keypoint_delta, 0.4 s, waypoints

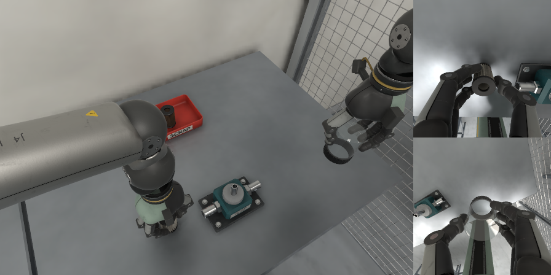R 296 432 325, 0 100 0, 99 0 11, 52, tips 0 -35 144, 23 23 146, 0 35 146, -23 26 146. L -81 575 205, 0 100 0, 89 0 45, 39, tips 0 30 145, 23 -10 147, 0 -26 147, -23 -12 147. Base. Camera 625, 1 80 60, 100 -1 0

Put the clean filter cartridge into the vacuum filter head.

R501500500513500502485500498t500533489i500483495m500481496r500483495 L506454500492501497507501505t500492498i500502498m500504499r500505499 B500500500
